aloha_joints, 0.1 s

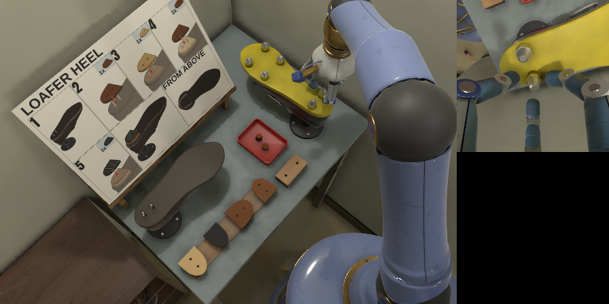R joints 18 25 -25 100 13 58 0, 426 -273 167, 1 1 -100, 67 -74 0, 36, tips 0 -26 146, 23 12 147, -23 13 147. Torso joints 511. Base. Camera 206 227 1008, 30 -26 -92, -74 -68 -5
[0.307, 0.440, -0.438, 1.746, 0.232, 1.009, -0.004, 0.25, 0.000, -0.026, 0.146, 0.023, 0.012, 0.147, -0.023, 0.013, 0.147, 0.511, 0.000, 0.000, 0.000]

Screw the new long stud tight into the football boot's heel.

[0.297, 0.403, -0.448, 1.722, 0.211, 1.066, 0.014, 0.25, 0.000, -0.027, 0.146, 0.022, 0.013, 0.147, -0.023, 0.013, 0.147, 0.511, 0.000, 0.000, 0.000]
